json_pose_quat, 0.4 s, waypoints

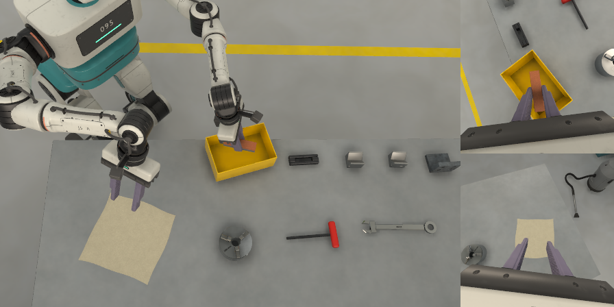R 576 -317 245, 11 -39 -92, -96 -26 0, 50. L 647 59 116, 23 14 -96, 51 -86 0, 25. Camera 914 -422 1306, -20 34 -92, 73 67 8
{"right": {"position": [0.576, -0.317, 0.245], "rotation": [0.123, 0.779, -0.594, 0.162], "gripper": 0.050}, "left": {"position": [0.647, 0.059, 0.116], "rotation": [0.035, -0.955, -0.264, -0.130], "gripper": 0.025}}

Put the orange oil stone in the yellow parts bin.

{"right": {"position": [0.575, -0.317, 0.245]}, "left": {"position": [0.654, 0.064, 0.116], "rotation": [0.039, -0.950, -0.279, -0.131], "gripper": 0.000}}
